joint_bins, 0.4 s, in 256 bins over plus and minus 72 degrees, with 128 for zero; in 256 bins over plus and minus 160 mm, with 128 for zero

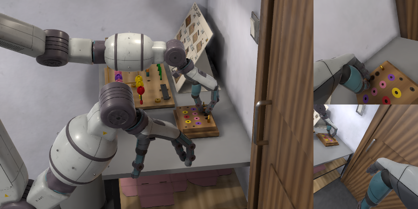R joints 19 0 31 137 15 -112 -22, 468 -377 257, 0 0 -100, 100 0 0, 119, tips 21 -13 152, 30 130 154, 6 130 155. L joints 61 20 -50 56 47 -52 -3, 889 131 61, -1 3 -100, -90 44 3, 3, tips 22 -48 153, 34 -71 154, 9 -70 155. Torso joints 554. Base. Camera 8 -1395 1068, 36 80 -49, 90 -42 -3

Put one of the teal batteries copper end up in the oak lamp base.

128 128 128 128 128 128 128 255 128 128 128 128 128 128 128 128 128 128 128 128 128 128 128 128 13 128 133 129 128 124 129 128 125 129 128 128 128 128
